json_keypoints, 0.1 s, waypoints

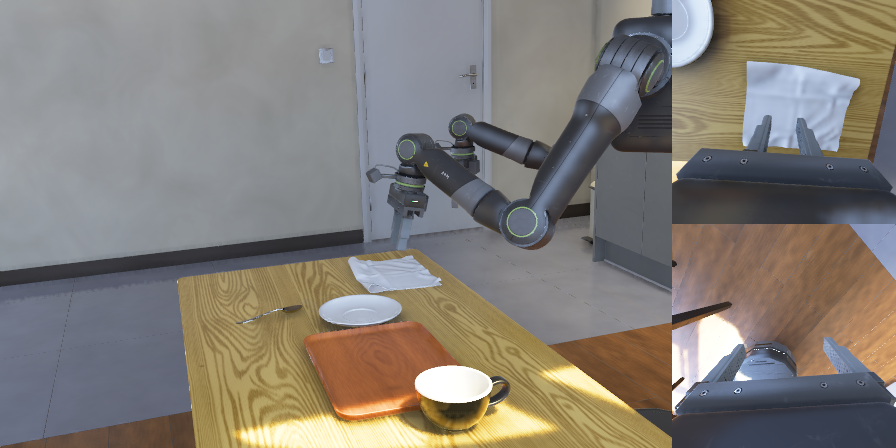R 597 -201 814, 0 0 -100, 0 -100 0, 110. L 538 335 836, 18 10 -98, 70 -71 6, 34. Camera -158 1711 1271, 51 -82 -24, -86 -52 -6
{"right": {"points": [597.0, -200.6, 934.4, 596.8, -135.8, 814.2, 596.5, -265.8, 814.5]}, "left": {"points": [516.5, 322.7, 953.6, 557.5, 315.7, 837.8, 519.3, 354.3, 834.7]}}

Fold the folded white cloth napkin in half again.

{"right": {"points": [596.6, -200.1, 934.4, 596.5, -135.3, 814.3, 596.2, -265.3, 814.5]}, "left": {"points": [520.3, 369.8, 925.8, 548.4, 354.7, 807.0, 511.0, 394.2, 805.6]}}
